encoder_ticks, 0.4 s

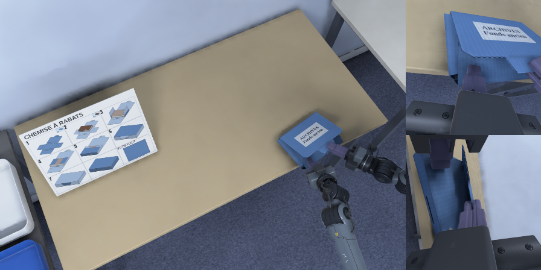R joints -48 3 -11 129 37 1 -86, 329 -328 94, 88 -44 -18, 13 -14 98, 2. L joints 37 3 -77 86 -20 -32 56, 395 -271 55, 28 -77 -57, -88 -45 17, 0. Torso joints 430. Base. Camera 731 349 1520, 5 -42 -90, -99 -12 0
1498,2077,1919,3511,2465,2059,1070,2,2464,2088,1170,3030,1820,1683,2680,0,430,0,0,2048

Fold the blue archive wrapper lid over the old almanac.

1500,2067,1912,3468,2473,2108,1082,4,2424,2139,1140,3062,1876,1699,2640,0,430,0,0,2048
